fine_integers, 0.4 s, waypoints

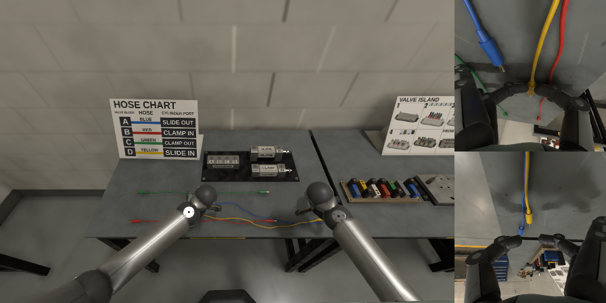R 433 -395 52, 9 -44 -89, 98 21 0, 25, tips 0 -22 129, 23 101 131, 0 20 130, -23 102 129. L 469 144 4, 14 36 -92, -99 10 -11, 7, tips 0 15 129, 23 -98 134, 0 -10 131, -23 -89 139. Base. Camera 131 -3 784, 66 -2 -75, -3 -100 0
43263,-39497,5213,17250,21366,-4174,2488,0,-2220,12881,2303,10057,13103,0,2038,13019,-2303,10240,12929,46869,14398,365,-18816,20396,2484,705,0,1506,12871,2303,-9764,13362,0,-969,13051,-2303,-8945,13911,0,0,0

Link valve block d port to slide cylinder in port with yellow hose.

43273,-39488,5217,17249,21367,-4174,2515,0,-2202,12881,2303,10353,12809,0,2067,13032,-2303,10231,12938,46809,14444,219,-18823,20413,2578,0,0,1195,12735,2303,-9102,13829,0,-391,12759,-2303,-8211,14331,2,0,0
